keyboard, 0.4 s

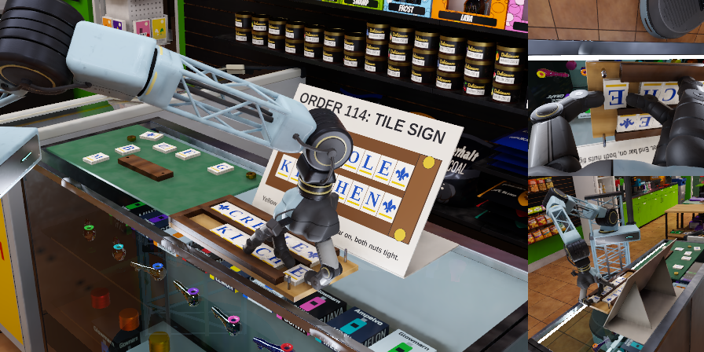R 69 657 1103, -11 99 13, -66 -17 74, 33, tips 0 -30 158, 30 108 170, 0 26 161, -30 113 167. Camera 678, 0 39 92, 100 -1 0

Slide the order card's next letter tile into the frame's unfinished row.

> a27 r1 w30 e1 z11 thumb 0 -6 0 index 0 4 -3 middle 0 6 0 ring 0 4 -3
